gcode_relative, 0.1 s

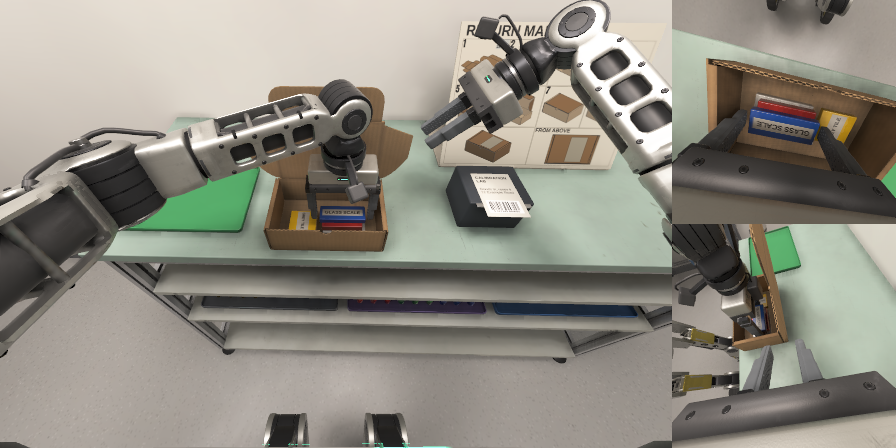R 533 -169 172, 2 71 -71, 100 -3 0, 32. L 462 -13 45, 0 -1 -100, 2 100 -1, 99. Base. Head 0 52. Camera 116 0 444, 62 0 -78, 0 -100 0

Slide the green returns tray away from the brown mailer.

T2 G91 G1 X-0.1 Y6.4 Z16.4
